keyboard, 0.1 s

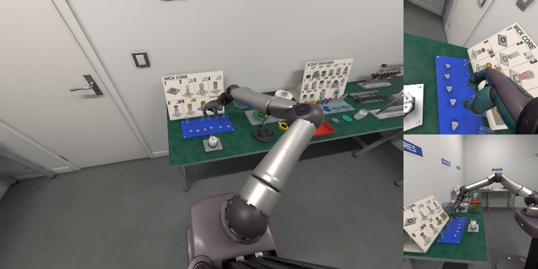R 55 623 636, 0 100 -3, -89 1 46, 32, tips 15 23 124, 24 70 126, 6 71 126, -10 41 66, -21 39 59. Base. Head -9 52. Camera 1517, 0 79 62, 100 0 0

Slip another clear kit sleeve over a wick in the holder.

> f3 w12 e4
